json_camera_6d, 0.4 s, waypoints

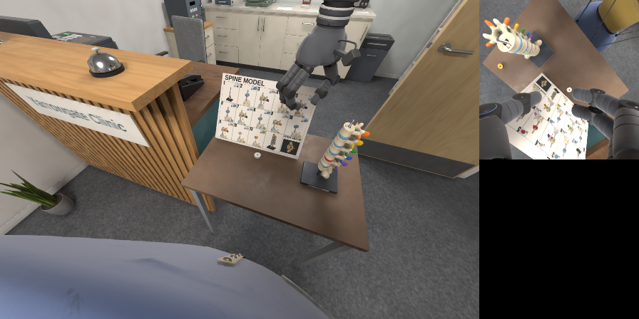R 181 -161 458, 0 61 79, -93 30 -23, 51, tips 0 -42 169, 15 30 160, -15 32 160. Base. Camera 575, 0 -63 -78
{"arm": {"position": [0.181, -0.161, 0.458], "rotation": [0.376, 0.733, -0.567, -0.927, 0.296, -0.232], "gripper": 0.051, "thumb": [0.000, -0.042, 0.169], "index": [0.015, 0.030, 0.160], "middle": [-0.015, 0.032, 0.160]}, "base": [0.000, 0.000, 0.000]}

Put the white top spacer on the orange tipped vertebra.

{"arm": {"position": [0.137, -0.155, 0.500], "rotation": [0.211, 0.766, -0.607, -0.977, 0.167, -0.130], "gripper": 0.035, "thumb": [0.000, -0.032, 0.163], "index": [0.015, 0.024, 0.158], "middle": [-0.015, 0.025, 0.158]}, "base": [0.000, 0.000, 0.000]}
